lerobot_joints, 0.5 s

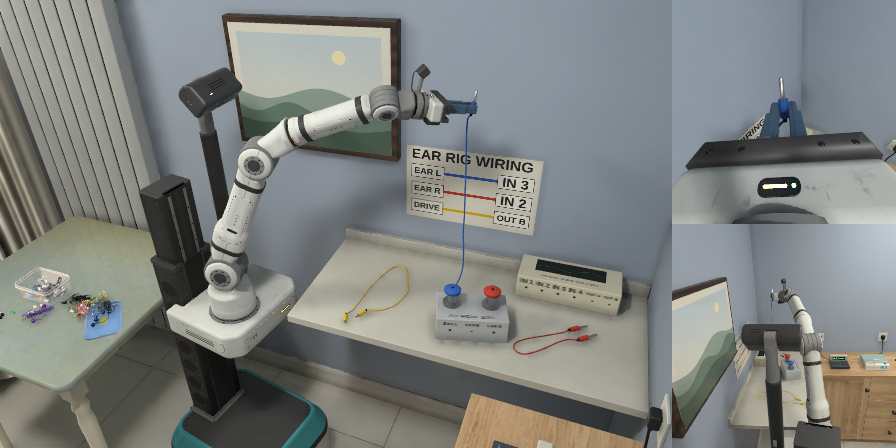R joints -25 17 54 35 34 -34, 670 357 633, 71 68 -17, 69 -72 0, 13. Torso joints 430. Base. Camera 1162 -927 1144, -50 69 -53, 83 56 -6
{"j1.pos": -24.5, "j2.pos": 17.4, "j3.pos": 54.4, "j4.pos": 35.3, "j5.pos": 33.8, "j6.pos": -33.8, "grip.pos": 12, "t1.pos": 430.0, "forward.pos": 0.0, "left.pos": 0.0, "turn_left.pos": 0.0}

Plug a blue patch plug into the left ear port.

{"j1.pos": -26.3, "j2.pos": 16.1, "j3.pos": 51.6, "j4.pos": 32.8, "j5.pos": 36.6, "j6.pos": -30.4, "grip.pos": 0, "t1.pos": 430.0, "forward.pos": 0.0, "left.pos": 0.0, "turn_left.pos": 0.0}
